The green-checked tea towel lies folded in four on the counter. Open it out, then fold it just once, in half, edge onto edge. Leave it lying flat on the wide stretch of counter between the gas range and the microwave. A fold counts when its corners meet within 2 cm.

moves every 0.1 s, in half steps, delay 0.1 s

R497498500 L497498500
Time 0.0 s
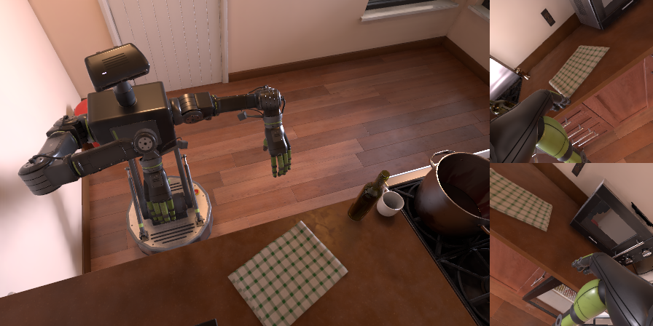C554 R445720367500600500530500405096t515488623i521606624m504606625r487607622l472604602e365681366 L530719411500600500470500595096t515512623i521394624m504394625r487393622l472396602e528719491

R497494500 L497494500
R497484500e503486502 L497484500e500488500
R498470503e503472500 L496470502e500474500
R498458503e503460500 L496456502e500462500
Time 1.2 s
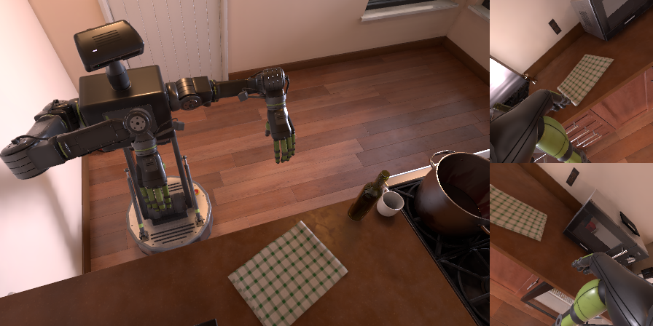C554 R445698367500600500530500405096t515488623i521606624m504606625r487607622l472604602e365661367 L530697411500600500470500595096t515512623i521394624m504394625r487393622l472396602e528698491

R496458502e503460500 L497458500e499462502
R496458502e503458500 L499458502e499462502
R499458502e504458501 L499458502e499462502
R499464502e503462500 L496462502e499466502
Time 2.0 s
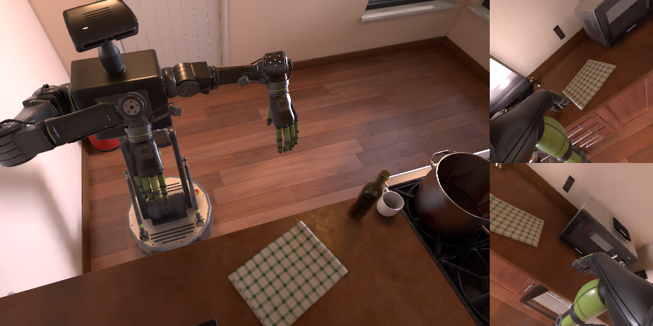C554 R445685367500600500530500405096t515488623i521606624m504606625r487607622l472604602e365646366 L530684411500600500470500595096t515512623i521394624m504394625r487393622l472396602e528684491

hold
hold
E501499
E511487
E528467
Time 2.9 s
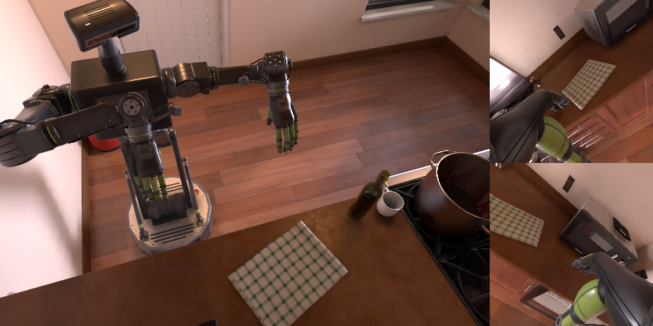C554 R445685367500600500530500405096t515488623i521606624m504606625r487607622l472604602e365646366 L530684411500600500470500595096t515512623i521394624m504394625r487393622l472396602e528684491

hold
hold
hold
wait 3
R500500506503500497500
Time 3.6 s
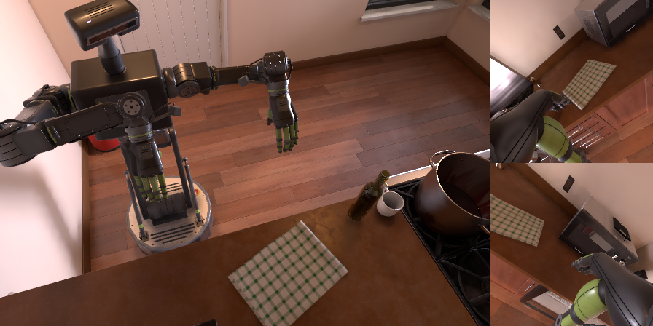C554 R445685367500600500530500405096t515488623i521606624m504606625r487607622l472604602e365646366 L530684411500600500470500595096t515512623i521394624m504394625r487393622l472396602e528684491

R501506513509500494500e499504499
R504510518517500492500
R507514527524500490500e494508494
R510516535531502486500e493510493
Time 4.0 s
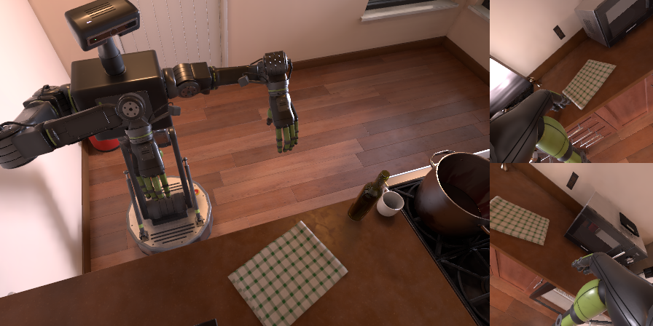C554 R447687370504599509530508405096t515488623i521606624m504606625r487607622l472604602e364647365 L530684411500600500470500595096t515512623i521394624m504394625r487393622l472396602e528684491

R511516545538504482500e490516490
R512512552545506481500e487520490
R515506561554508478500e486522489
R518498567561510477500e485526487
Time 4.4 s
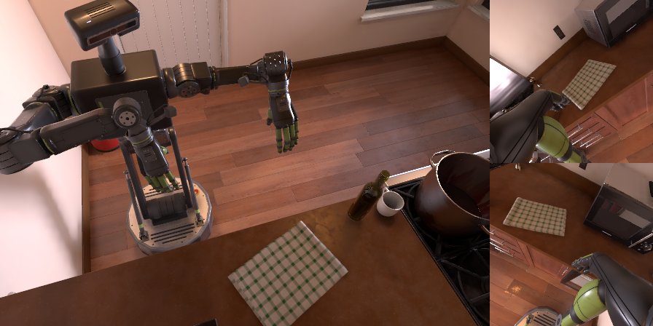C554 R451690382518591539530533410096t515488623i521606624m504606625r487607622l472604602e362650364 L530684411500600500470500595096t515512623i521394624m504394625r487393622l472396602e528684491

R518486569570514477500e482528487
R515472569577520478500e479534487
R516454565584524477500e475536486
R515438555591528478500e473538487
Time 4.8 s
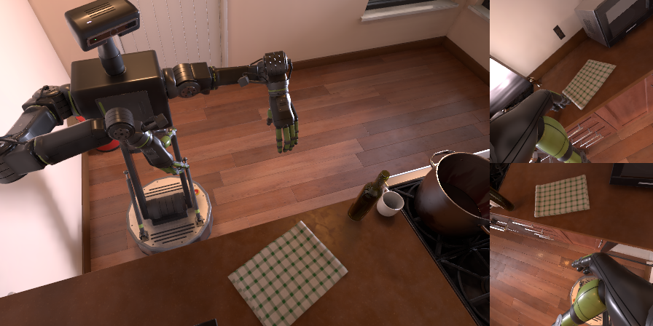C554 R456685398538554575528570435096t515488623i521606624m504606625r487607622l472604602e357656361 L530684411500600500470500595096t515512623i521394624m504394625r487393622l472396602e528684491

R515422538598532483500e473540487
R513412519605536487500e472544488
R510404493610538490500e469544491
R507404465615538494500e468546493
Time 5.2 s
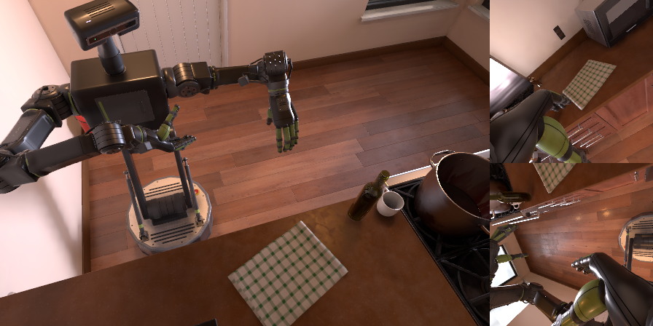C554 R461665405562488578529596493096t515488623i521606624m504606625r487607622l472604602e351664358 L530684411500600500470500595096t515512623i521394624m504394625r487393622l472396602e528684491

R504408435619540498500e466546494
R500424405623540503500e465550495
R493448381627540507500
R486474363629538508500e463548500
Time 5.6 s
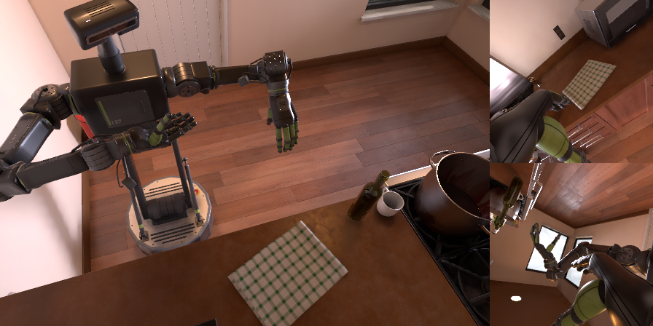C554 R463646386578441519537569562096t515488623i521606624m504606625r487607622l472604602e343673357 L530684411500600500470500595096t515512623i521394624m504394625r487393622l472396602e528684491

R478506354630538510500
R470538353630538513500
R460568362627536513500
R452594374623536514500e463542511
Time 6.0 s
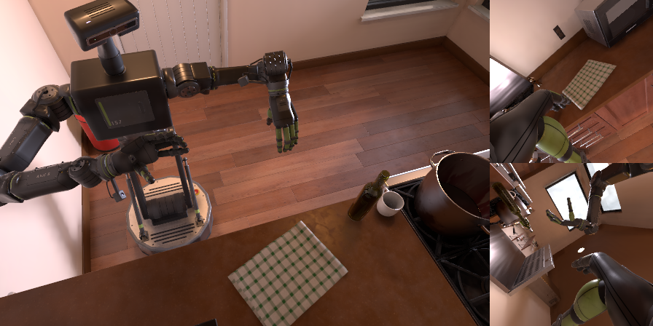C554 R458651352578468446556497583096t515488623i521606624m504606625r487607622l472604602e334683358 L530684411500600500470500595096t515512623i521394624m504394625r487393622l472396602e528684491

R443608390619538515500
R436614414607540518500e467532512
R429610436592540519500e470528512
R425598458578536522500e472520511
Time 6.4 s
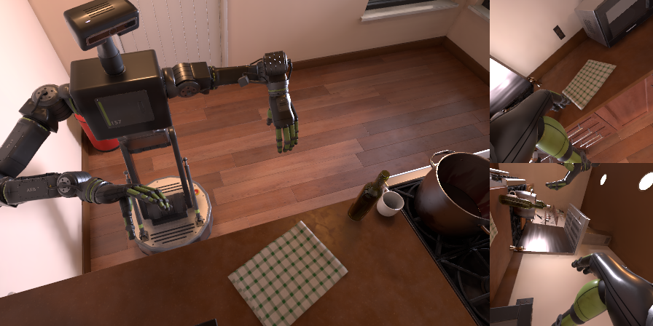C554 R445677329558535426578450537096t515488623i521606624m504606625r487607622l472604602e326690360 L530684411500600500470500595096t515512623i521394624m504394625r487393622l472396602e528684491

R424584477566532525500e474514511
R424574494558526525500e477512511
R426568505552522525500e479508510
R428564515548518526500e480508508
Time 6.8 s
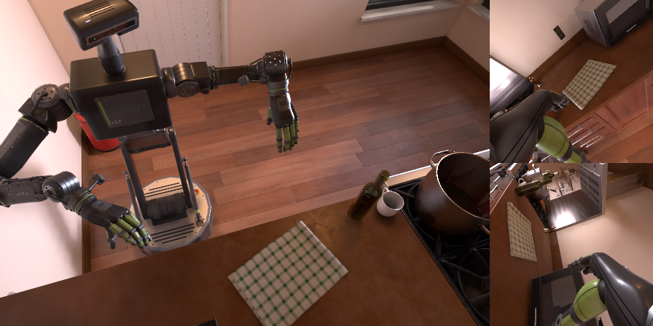C554 R428697325533576444590457495096t515488623i521606624m504606625r487607622l472604602e320694363 L530684411500600500470500595096t515512623i521394624m504394625r487393622l472396602e528684491

R432552525544514525500e483506508
R437542530539510523500
R443536533535508522500e487504507
R449530533531506520500
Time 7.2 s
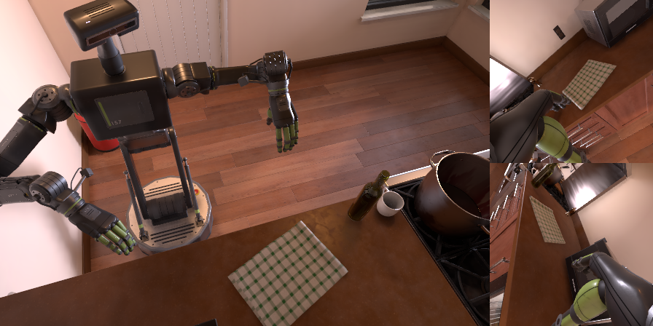C554 R413710331513594469595479476096t515488623i521606624m504606625r487607622l472604602e315695365 L530684411500600500470500595096t515512623i521394624m504394625r487393622l472396602e528684491

R457524531527504516500e493506504
R463514525521502513500
R469512522517502511500
R476506518511500509500
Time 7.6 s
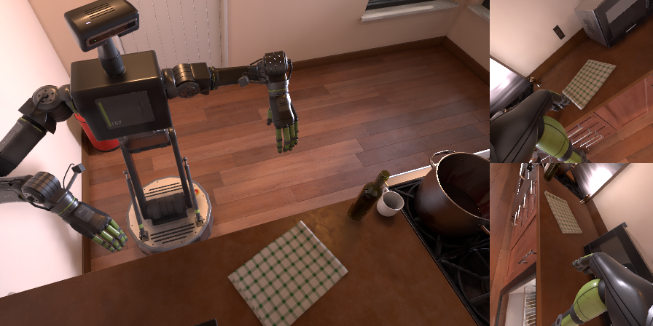C554 R404715338501599487595495471096t515488623i521606624m504606625r487607622l472604602e312696366 L530684411500600500470500595096t515512623i521394624m504394625r487393622l472396602e528684491

R484504513508500506500e501506501
hold
hold
hold
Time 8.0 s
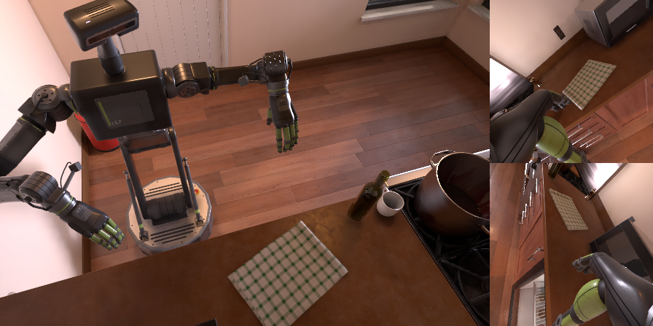C554 R402716340497600492595500470096t515488623i521606624m504606625r487607622l472604602e312697367 L530684411500600500470500595096t515512623i521394624m504394625r487393622l472396602e528684491

hold
hold
hold
R494496503
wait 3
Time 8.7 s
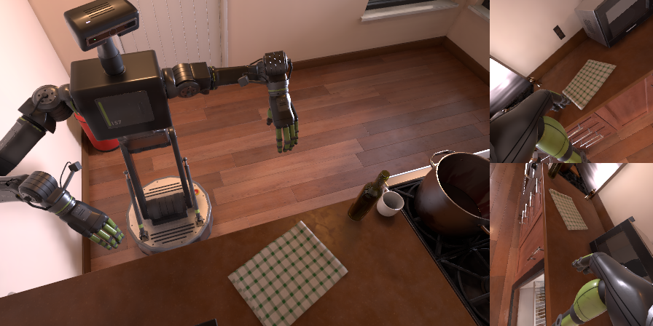C554 R401716340497600491595500470096t515488623i521606624m504606625r487607622l472604602e312697367 L530684411500600500470500595096t515512623i521394624m504394625r487393622l472396602e528684491

hold
Li501500500r500511501l500502501
Li502500500m501500500r500542494l502524507
Li502500500m502500500r502563467l506554496
Lr503549448l507560467
Ll505536455
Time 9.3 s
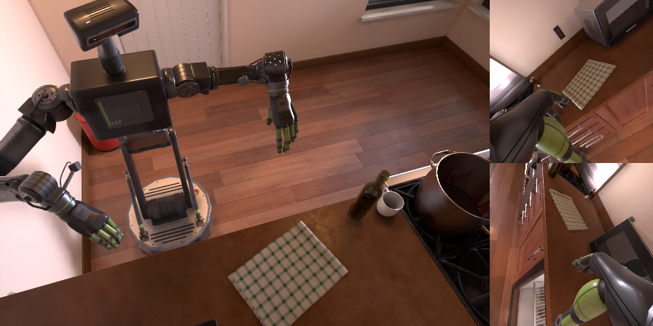C554 R401716340497600491595500470096t515488623i521606624m504606625r487607622l472604602e312697367 L530684411500600500470500595096t515512623i523395624m505394625r488440612l474426609e528684491

Ll501509467
Lr500500496l500499486
Lr500500498l500499496
Lr500499496l500499497
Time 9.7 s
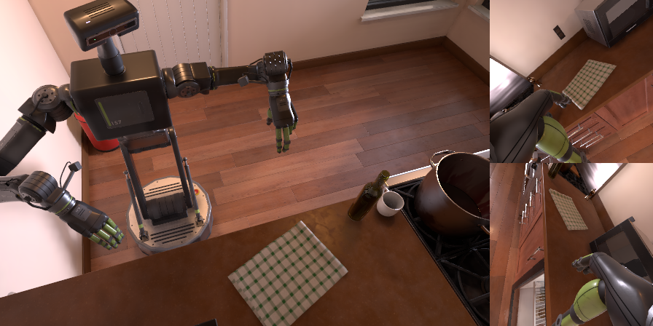C554 R401716340497600491595500470096t515488623i521606624m504606625r487607622l472604602e312697367 L530684411500600500470500595096t515512623i523394624m506394625r490461570l479462563e528684491

hold
Lr500500498e502510490
Lr500500499
Le503512486
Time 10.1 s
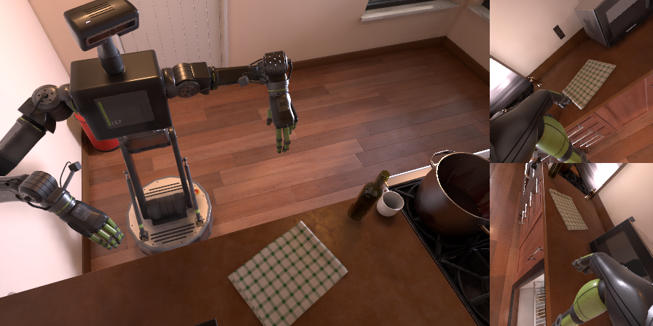C554 R401716340497600491595500470096t515488623i521606624m504606625r487607622l472604602e312696367 L530684411499600500469500595096t515512623i523394624m506394625r490460567l478461560e528685491

hold
Le503514483
Le503518480
Le502520479
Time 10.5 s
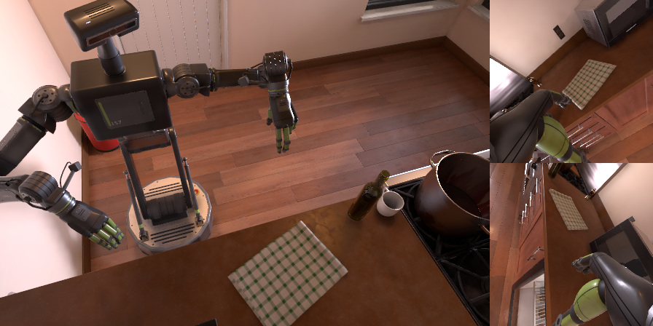C554 R401716340497600491595500470096t515488623i521606624m504606625r487607622l472604602e312697367 L530684411500600500469500595096t515512623i523394624m506394625r490460566l478461560e529688488

Le502520476
Lt500498501i500503501m500502500e502524470
L494506491500496500500t500488501i500515501m500512500
L492510480500490500500t500489501
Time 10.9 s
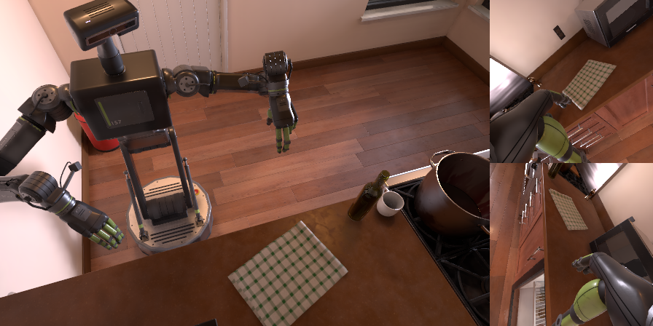C554 R402716340497600491595500470096t515488623i521606624m504606625r487607622l472604602e312697367 L530684411500600500470500595096t515512623i523395625m506394625r490460566l478461560e529693482

L488516470500486500500t500487500i501510500m500512500
L488518465497482500500t500488500i501510500m500512500
L486522460497482500500t500487500i500511500m500512500
L485524459497480500500t500493500i500510500m500512500e504470501
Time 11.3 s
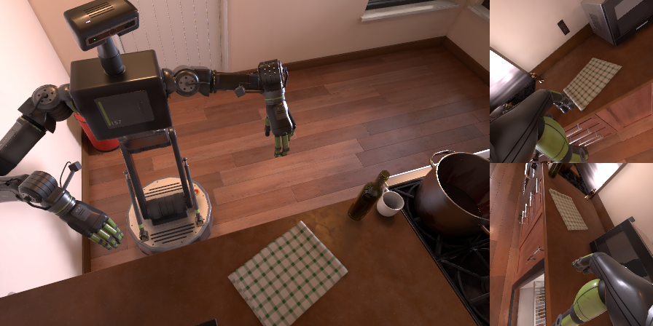C554 R401716340497600491595500470096t515488623i521606624m504606625r487607622l472604602e312697367 L529688404499600499460500592069t515495624i524412626m506411625r490460566l478461560e529689483

L485526453496478501500t500496500i500505500m500505500
L484530446496476501500t500497500m500504500
L481534438499474501500t500496500
L479538433499470501500t500498500i500502500
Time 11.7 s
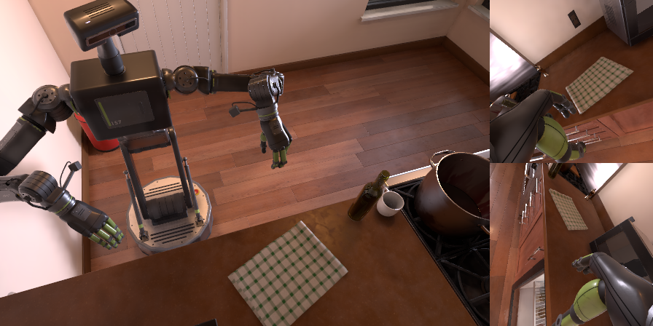C554 R401716340497600491595500470096t515488623i521606624m504606625r487607622l472604602e312697367 L526694394499600497446502584051t515487624i524422626m506421625r490460566l478461560e530690476

L478540429497468500500t500493499i499505499m500504499r500499498l501500498e488534414
L475542426497466500500t500499500i500500499m501500500r500499500l501500500
L475544423496464501500i500498500r500500501
L474548419496464501500m500498500
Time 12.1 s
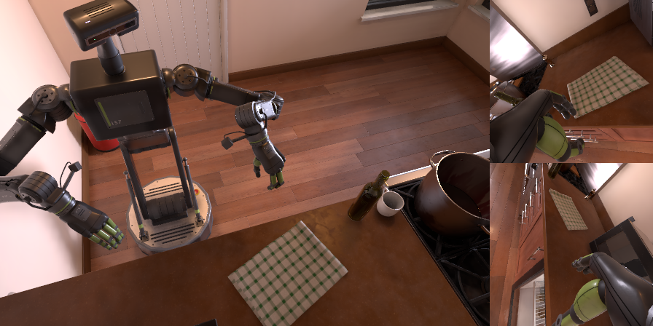C554 R402716340497600491595500470096t515488623i521606624m504606625r487607622l472604602e312696367 L522703378498600496427502569042t515482624i523425625m506424625r490459565l479461559e528698456

L475548418497464500500
L475548418497462500500
L475548421496462501500
L477546422496464501500
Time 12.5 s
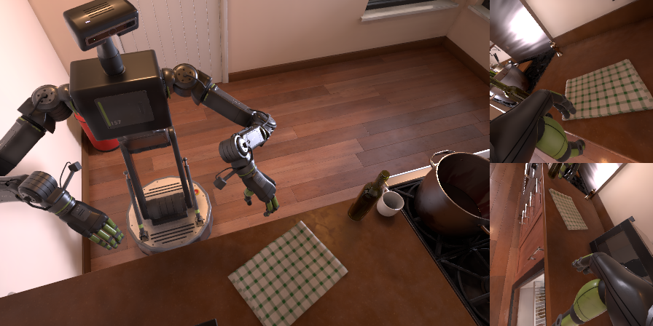C554 R401716340497600491595500470096t515488623i521606624m504606625r487607622l472604602e311696367 L517714359499600493411502546047t515484624i524422625m506422625r490460566l479461560e519705436

L478544426497466500500e448506427
L478544429497468500500e451494433
L482540433496470501500
L485534439496472501500
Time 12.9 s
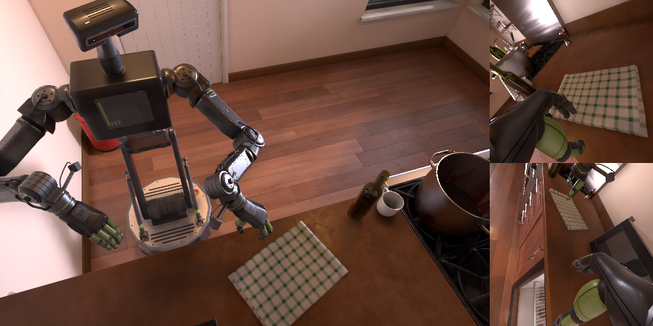C554 R401716340497600491595500470096t515488623i521606624m504606625r487607622l472604602e311697367 L512725342500600491402502521047t515484624i524422625m506422625r490460566l479461560e508706420

L485532448497476500500
L486528455497478500500
L488526459496480501500
L491522462496482501500
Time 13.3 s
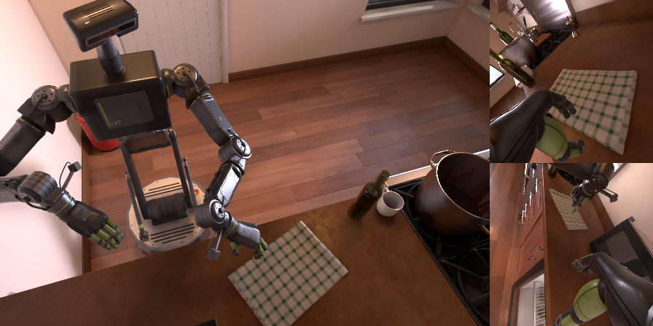C554 R401716340497600491595500470096t515488623i521606624m504606625r487607622l472604602e311696367 L509732330501599490400501501047t515484624i524422625m506422625r490460566l479461560e496705408

L492520466499484501500
L490518467499484501500
L493512479499490499500
L496504493499496499500
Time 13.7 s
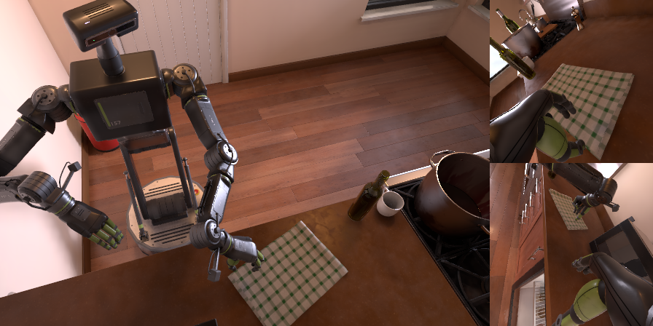C554 R401716340497600491595500470096t515488623i521606624m504606625r487607622l472604602e311697367 L507737321501599489401500488047t515484624i524422625m506422625r490460566l479461560e485700400

hold
hold
hold
hold
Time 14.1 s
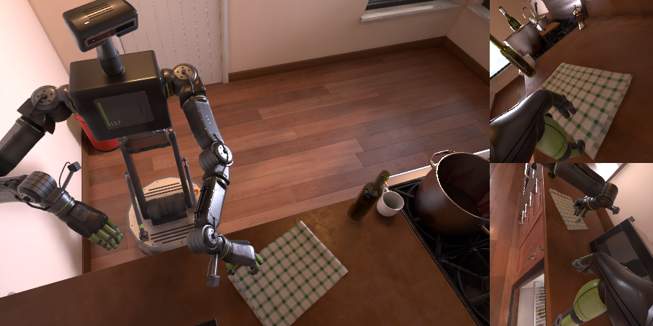C554 R401716340497600491595500470096t515488623i521606624m504606625r487607622l472604602e311697367 L506738320502599488401500486047t515484624i524422625m506422625r490460566l479461560e483699399

hold
L500496506
hold
hold
hold
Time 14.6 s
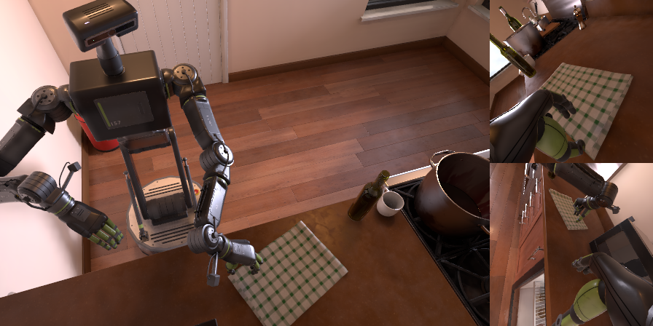C554 R401716340497600491595500470096t515488623i521606624m504606625r487607622l472604602e311697367 L506738320502599488401500486047t515484624i524422625m506422625r490460566l479461560e483700399

L501500504
L504504504
L506508506
L506508506
L506508506500502497500
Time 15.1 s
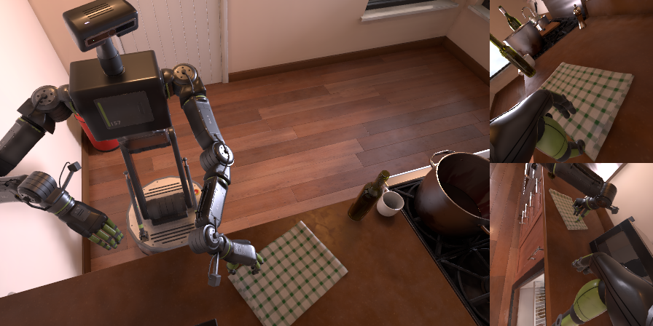C554 R401716340497600491595500470096t515488623i521606624m504606625r487607622l472604602e311697367 L507739320502599488401500486047t515484624i524422625m506422625r490460566l479461560e483700399

L506508506
L504508504
L506506503
L506508503
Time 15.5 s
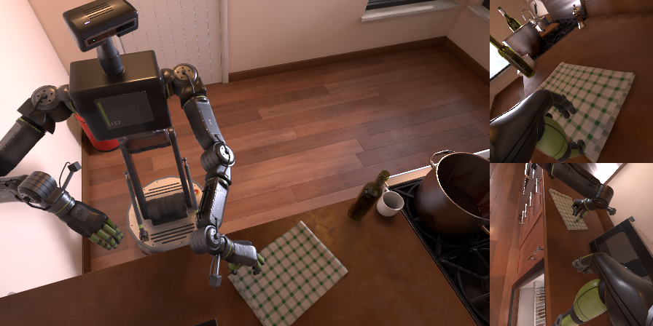C554 R401716340497600491595500470096t515488623i521606624m504606625r487607622l472604602e311697367 L508741320503599488401502487047t515484624i524422625m506422625r490460566l479461560e484702400

L504508504
L503508506
L503508506501502499500
L504510504
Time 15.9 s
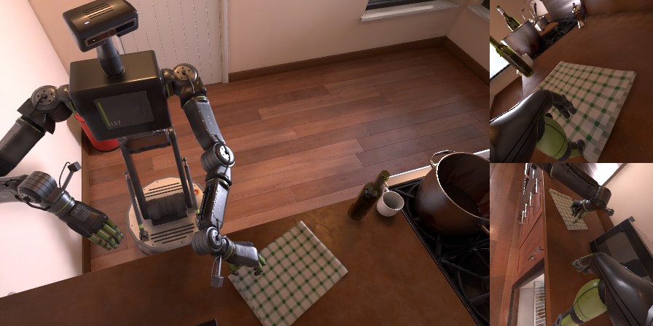C554 R401716340497600491595500470096t515488623i521606624m504606625r487607622l472604602e311697367 L509744320503599488401502487047t515484624i524422625m506422625r490460566l479461560e484702400

L503510503
L501508504
L501508504499500499500
L501510504
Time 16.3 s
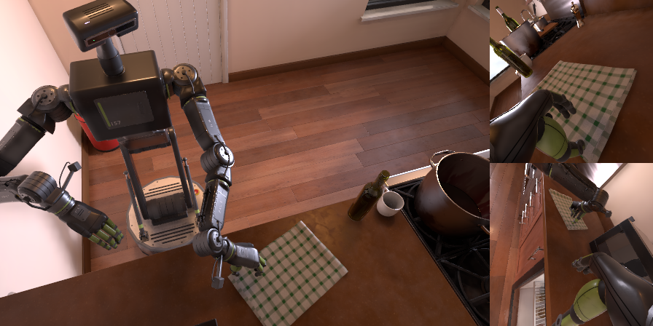C554 R401716340497600491595500470096t515488623i521606624m504606625r487607622l472604602e311697367 L510746321504599489401502488047t515484624i524422625m506422625r490460566l479461560e484703400

L501510504
L500508503
L500508503
L499508504
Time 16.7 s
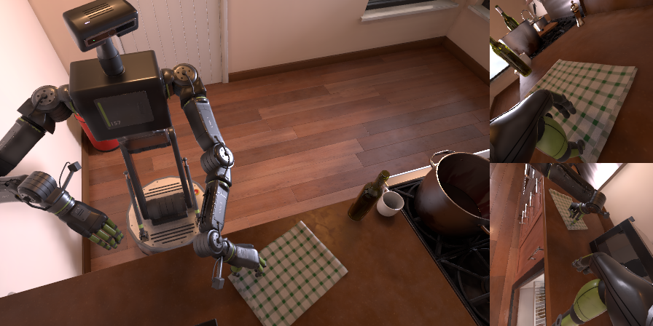C554 R401716340497600491595500470096t515488623i521606624m504606625r487607622l472604602e311697367 L510749321504599489401503488047t515484624i524422625m506422625r490460566l479461560e483704401

L499510504
L500510503
L500510503
L500508503
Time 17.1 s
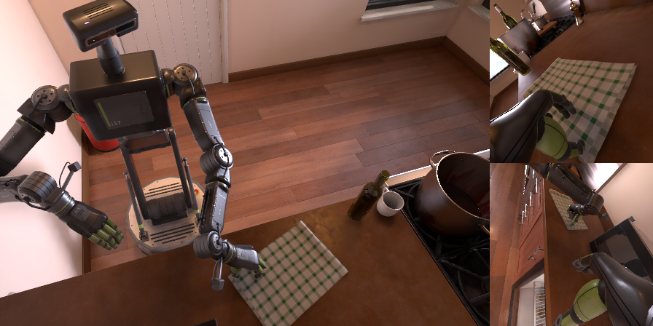C554 R401716340497600491595500470096t515488623i521606624m504606625r487607622l472604602e311697367 L510751321504599489401503488047t515484624i524422625m506422625r490460566l479461560e483705401

L500508503
L501508504
L500510506
L501496504
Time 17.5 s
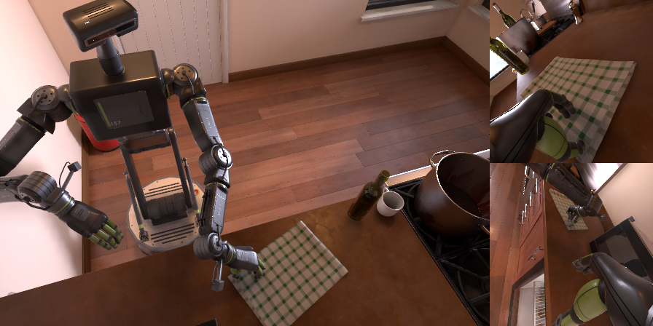C554 R401716340497600491595500470096t515488623i521606624m504606625r487607622l472604602e311697367 L510753320504599489401503488047t515484624i524422625m506422625r490460566l479461560e482706401

L501496504
hold
hold
hold
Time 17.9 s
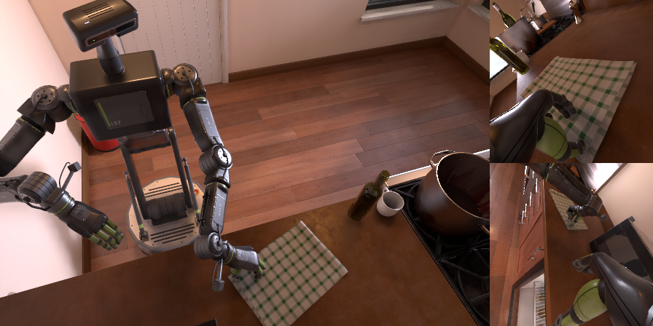C554 R401716340497600492595500470096t515488623i521606624m504606625r487607622l472604602e311697367 L510753320504599489401503488047t515484624i524422625m506422625r490460566l479461560e482706401

hold
hold
L501500504t500501500
L500502503
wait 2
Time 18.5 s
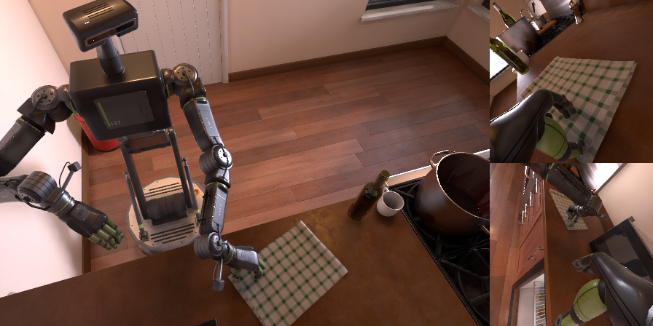C554 R401716340497600491595500470096t515488623i521606624m504606625r487607622l472604602e311697367 L510753321504599489401503488047t515484624i524422625m506422625r490460566l479461560e482706401

hold
L500502503
hold
Lt500500501
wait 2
L500504506
hold
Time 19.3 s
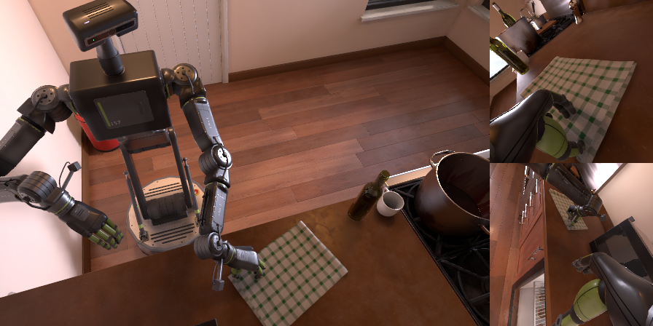C554 R401716340497600491595500470096t515488623i521606624m504606625r487607622l472604602e311697367 L510753320504599488401503488047t515484625i524422625m506422625r490460566l479461560e482706401

Lt500501500
hold
Lt500495499i500505500m500504500
hold
L501502504t500495500i500505500m500504500
Lt500496500i500505500m500504500
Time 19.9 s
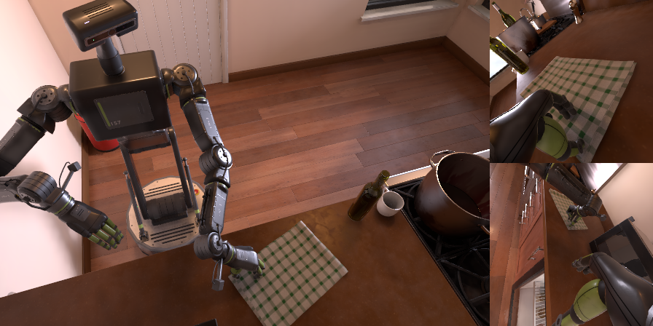C554 R401716340498600491595500470096t515488623i521606624m504606625r487607622l472604602e311697367 L510753320504599488401502488041t515482624i524426625m506425625r490460566l479461560e482706401

L501502504t500496500i500505500m500504500
Lt500495500i500505500m500504500
Li500505500m500504500
Lt500495500i500505500m500504500
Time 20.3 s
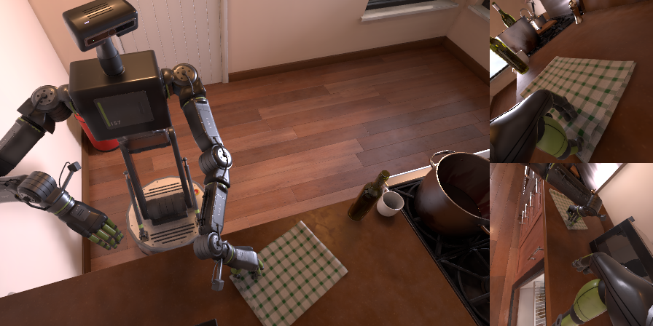C554 R401716340498600491595500470096t515488623i521606624m504606625r487607622l472604602e311697367 L510753320504599488401503488033t515479624i524432625m506430625r490460566l479461560e482706401

Lt500495500i500505500m500504500
Lt500495500i500505500m500504500
Lt500494500i500505500m500504500
Lt499494500i500506500m500504500
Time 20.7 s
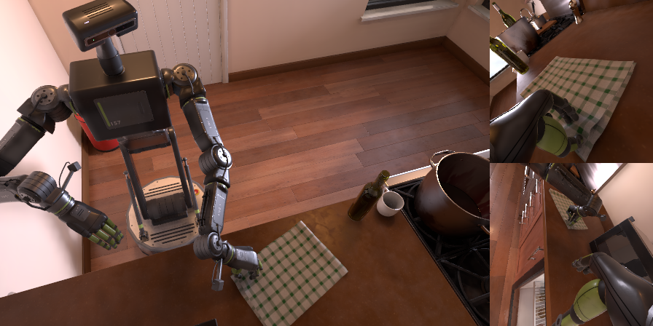C554 R401716340498600491595500470096t515488623i521606624m504606625r487607622l472604602e311697367 L510753320504599488401503488023t516474625i524439626m506435625r490460566l479461560e482706401

Lt499494500i500506500m500505500
Lt499494500i500506500m500505500
Lt500493499i500506499m500505500
Lt500493499i500506499m500505500
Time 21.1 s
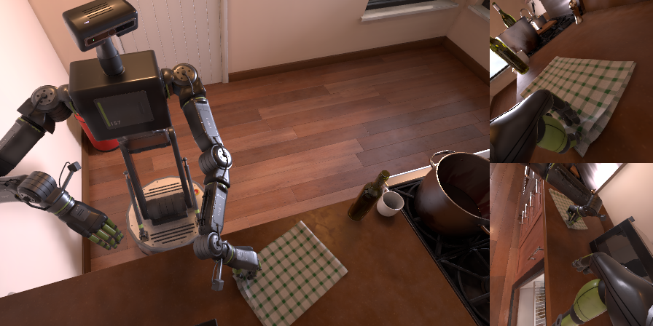C554 R401716340498600491595500470096t515488623i521606624m504606625r487607622l472604602e311697367 L510753320504599488401503488011t515469625i524446626m506440625r490460566l479461560e482706401

Lt500493499i500505499m500505500
Li500504499m500505500
L501504504t499494499m500506499
Lt499499499m500506499
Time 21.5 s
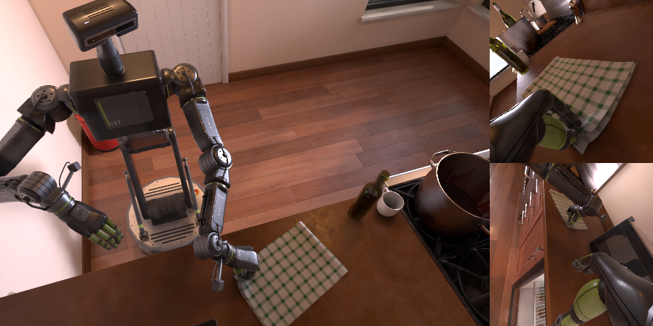C554 R401716340498600491595500470096t515488623i521606624m504606625r487607622l472604602e311697367 L510753320504599488401503488002t516465625i525451625m506445626r490460566l479461560e482706401

Lm500506499
Lt500495499i499500500m500501499
Lt500490498i498501500m500502498r500500498l500500499
Lt501486496i498503499m499504497r500500497l500500497
Lr500500497
